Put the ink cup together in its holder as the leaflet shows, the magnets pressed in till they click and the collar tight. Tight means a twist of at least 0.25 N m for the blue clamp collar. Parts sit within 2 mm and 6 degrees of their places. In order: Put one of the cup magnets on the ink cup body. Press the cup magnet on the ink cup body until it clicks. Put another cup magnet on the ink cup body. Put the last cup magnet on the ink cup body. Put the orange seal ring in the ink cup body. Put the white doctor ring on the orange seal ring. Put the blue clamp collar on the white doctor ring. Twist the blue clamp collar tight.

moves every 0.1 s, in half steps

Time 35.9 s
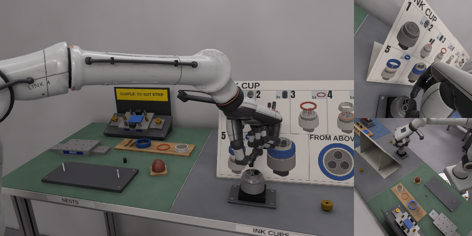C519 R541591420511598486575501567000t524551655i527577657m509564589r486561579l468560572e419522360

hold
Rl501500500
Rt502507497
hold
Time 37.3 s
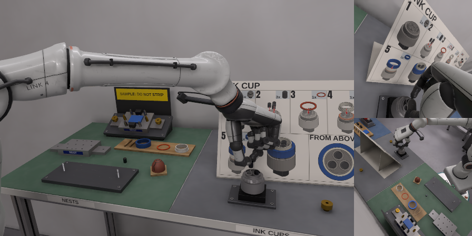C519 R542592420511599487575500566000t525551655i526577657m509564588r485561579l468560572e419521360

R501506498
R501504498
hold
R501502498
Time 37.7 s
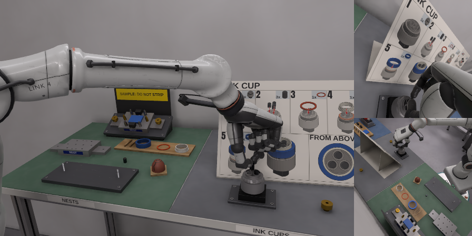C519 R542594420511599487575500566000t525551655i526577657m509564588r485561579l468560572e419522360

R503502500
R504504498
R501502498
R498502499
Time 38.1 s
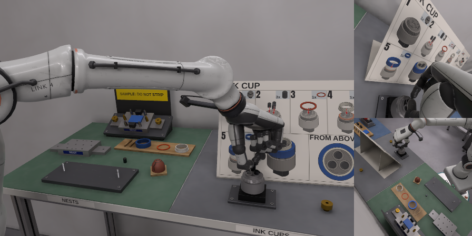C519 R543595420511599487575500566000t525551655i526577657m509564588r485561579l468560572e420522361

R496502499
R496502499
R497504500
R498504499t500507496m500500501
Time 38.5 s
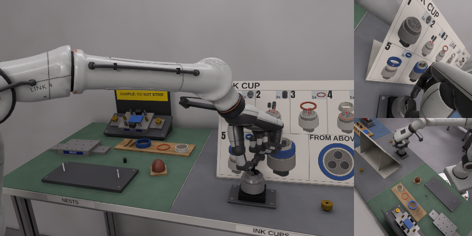C519 R543595420511599487575500566000t525551655i526577657m509564588r485561579l468560572e420522360

R498504499
R498502499
R498502499
R498504499
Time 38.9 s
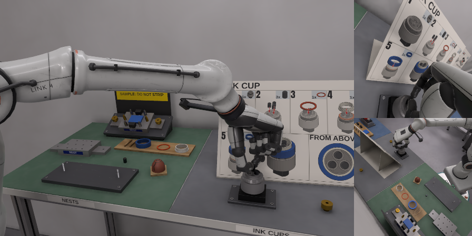C519 R543596420511599487575500566000t524551655i526577657m509564589r485561579l468560572e420522360

hold
Rt501509496i502492496
Rt501510495i502491495
Rt501512495i502490494
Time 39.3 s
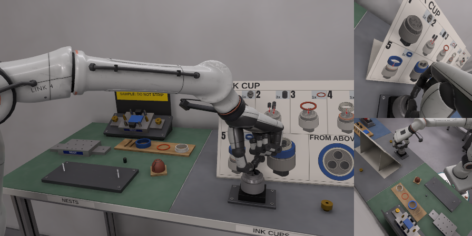C519 R543596420512599487575500566000t525551655i526577657m509564589r485561579l468560572e420522360

Rt501513494i502488493
Rt501507497i501494497
R498498499t501500500i501500500l500500501
R498496499t500499500i500501500l500500501
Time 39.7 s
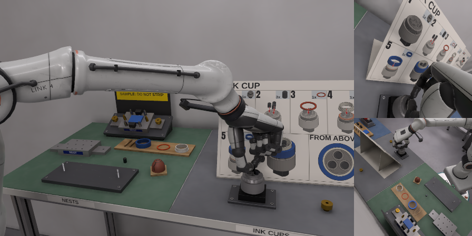C519 R543596420511599487575500566000t525551655i527577657m509564589r485561579l468560572e420522360

Rt500498500i500502500l501500500
Rt500497500i500503500l501500499
Rt500494500i499508500m500499505r500499502l500499502
R496494499t500491500i498512499m500498510r501497508l501496505
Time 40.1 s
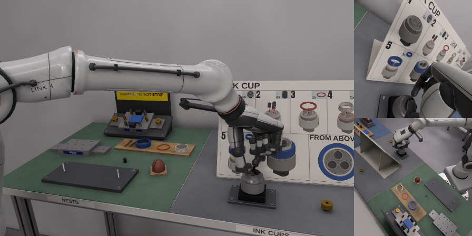C519 R543596420511599487575500566006t525546655i526584657m509563593r485560581l468559573e420522360

R493488502500498500500t500495500m500498510r500498506l502497508
R484482507498492499500i499504500m499500508r501496506l501499504
R472480516498486499500m499500506r500497505l501500502
R457480524498480499500m500500503r500498504l500500502
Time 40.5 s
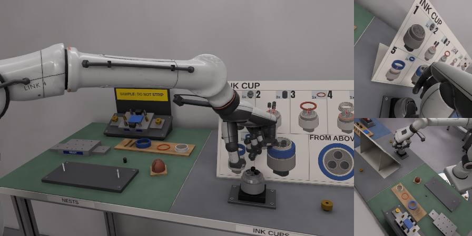C519 R538593422513598487570500571013t524542655i525591657m509561603r486556589l469556579e418521360

R445484533497472497500m500500503r500500503
R434488537498468496500r500501502l500500502
R430494539498466496500r500501502l501500502
R429498540497464497500r500501502l501500502
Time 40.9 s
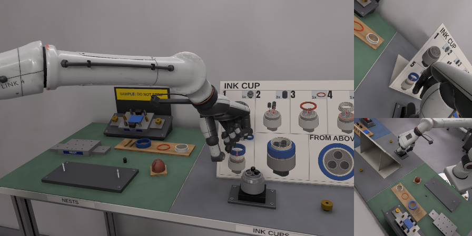C519 R525591430520597489550500586012t525542655i525591657m509561605r486556592l469556582e410520357

R430500541498466499500r500501502l501500502
R429500540498466499500l500499502
R429498540500464497500
R429498540500464497500
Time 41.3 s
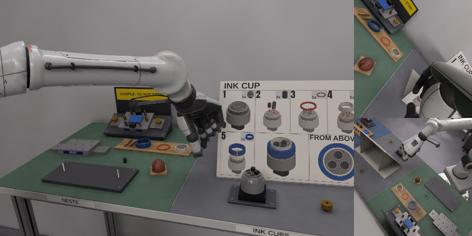C519 R512591438525596492529500596012t525542655i525591657m509561605r486557594l469556584e404519354

R429498540500464497500l501500500
R430498539500466497500
R429500540501464498500
R432500540501464498500
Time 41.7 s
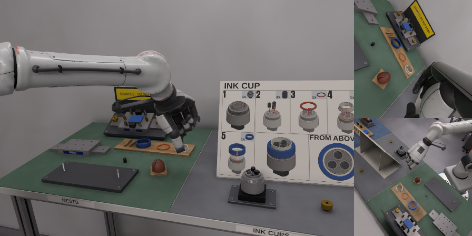C519 R495590449531595500499500600012t525542655i525591657m509561605r486557594l470556584e400519352

R430500539501464498500
R430500539501464498500
R432498540503464497500
R432498540503464497500
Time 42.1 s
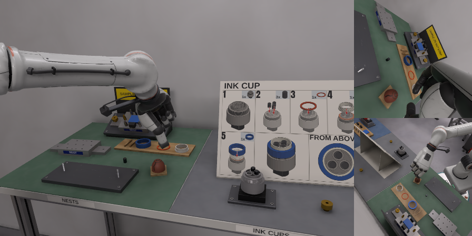C519 R482590457533594508476500597012t525542655i525591657m509561605r486557594l470556584e399519350

R430500539501466498500
R433500538501466498500
R433500538504464498500
R433500538504464498500
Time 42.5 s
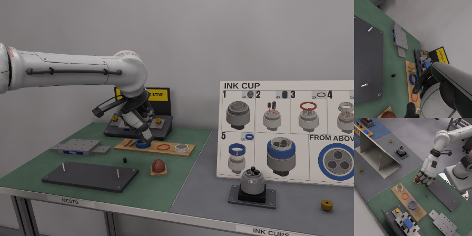C519 R465590467533593519448501586012t525542655i525591657m509561605r486557594l470556584e399519350

R434502537504464498500
R436504538504466498500
R440506536503466500500
R448512530503470500500
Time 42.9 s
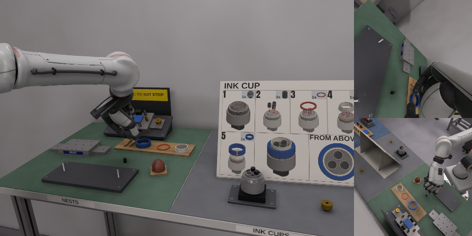C519 R451591476529591529428501570012t525542655i525591657m509561605r486557594l470556584e401519353

R461518523503478500500
R473520514502484501500
R488518506502492501500
R497510500503496503500
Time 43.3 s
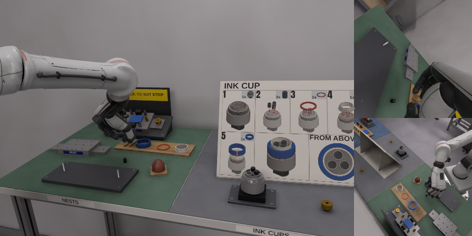C519 R446595479527591532422501563012t525542655i525591657m509561605r486557594l470556584e402519355

hold
R501500498
hold
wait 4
R503498497
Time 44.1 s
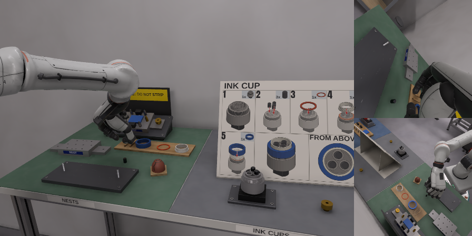C519 R446596479526591533422499562012t525542655i525591657m509561605r486557594l470556584e403519356

hold
hold
hold
R498504499
R498510499
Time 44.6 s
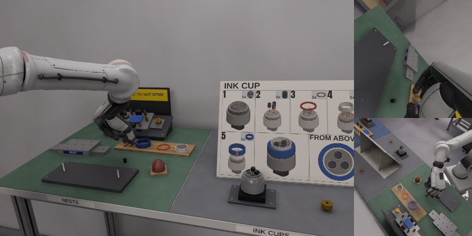C519 R446596479526591533422499562012t525542655i525591657m509561605r486557594l470556584e403519356

R501520498
R501530498498500499500
R501538498
R498540499
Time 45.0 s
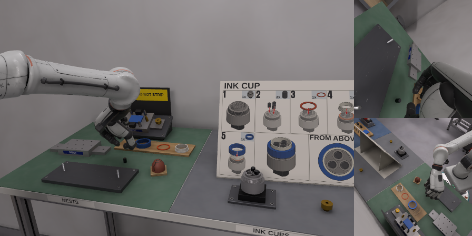C519 R446602479526591532422500562012t525542655i525591657m509561605r486557594l470556584e403519357

R500540497
R500532497
R500522497
R501512498
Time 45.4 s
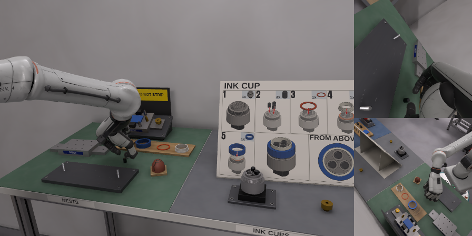C519 R446610479526591532422500562012t525542655i525591657m509561605r486557594l470556584e404519358

R501506498
hold
hold
hold
R498504499t500505500i501495500
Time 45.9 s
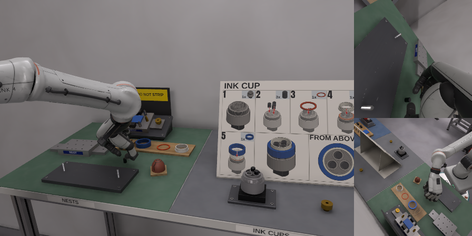C519 R447611479526591533422500562012t525542655i525591657m509561605r486557594l470556584e405520359

R500508497501500498500
R500512497i501495500
R501510498t500502500i500495500
Rt500502500i500495500
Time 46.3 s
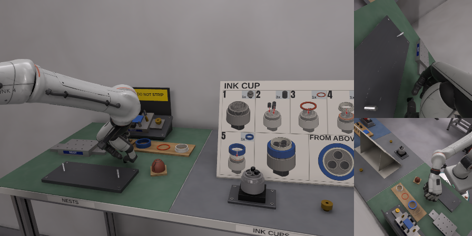C519 R446613479527591533422501562004t525547655i526585657m509561605r486557594l470556584e405520359

Rt500503500i500494500
Rt500504500i501494500
Rt500504499i501494499
Rt500504499i501494499
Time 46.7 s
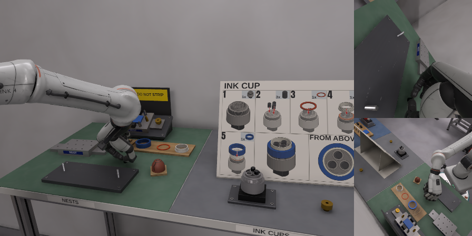C519 R447613479527591533422501562000t525551655i526579657m509561605r486557594l470556584e405520359

Rt500502498i500497498
Rt500503498i500496497m500500497r500500497l500500498
Rt501505498i501495497m500500496r500500496l500500497
R498494499t501506498i501494498m500500496r500500496l500500497
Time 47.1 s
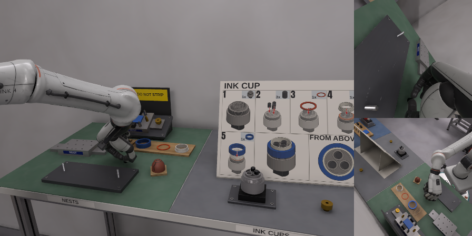C519 R447613479527591533422501562000t524551655i526577657m509562603r486557591l470556582e405520359

R498490499i501494497m500500496r500500496l500501497
R501484498t501507497i501493496m500500495r500500496l501501496
R501480498m500500496r500500496
R501478498m500500496r500501496l501501497
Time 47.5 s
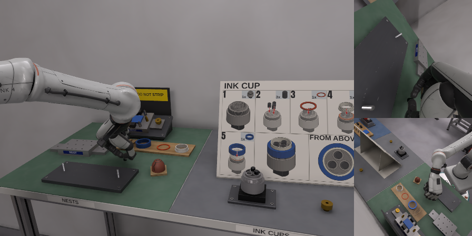C519 R447610479527590533422500562000t525551655i526577657m509562597r486557586l470557578e404519358

R500482497m500500496r499501496l500501497
R500490497m500500496r499501496l500501497
Rm500501496l500501497
R500498500m500501497r500502498
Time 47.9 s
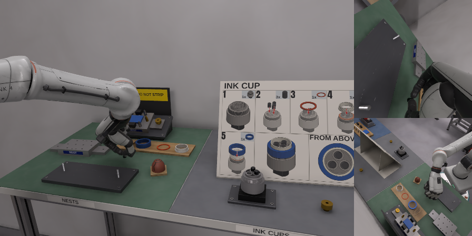C519 R446608478527591533422501562000t525551655i526577657m509562592r486558582l469558574e404519358

hold
Rm500501498r500502498l500501499
hold
R504492495
R509482492500502500500
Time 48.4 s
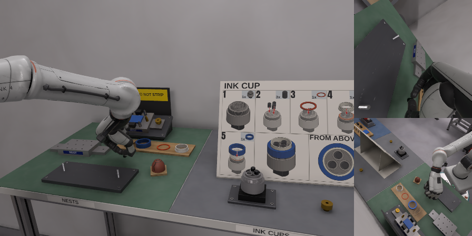C519 R447608478527591533422501562000t525551655i526577657m509564589r486560580l469560572e404519358

R519468487500506500500
R532454477500512500500
R546444465500516500500
R561440457500518500500r499501499
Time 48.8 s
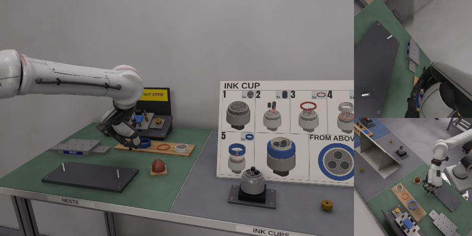C519 R455597473530590531428500569000t525551655i526577657m509564589r486560580l469560572e401519354

R572444450500520500500t501509496i502491495
R578454445500520500500t501511495
R582464443498520499500t501512495i502489494
R586474441497520500500t501513494i502488493
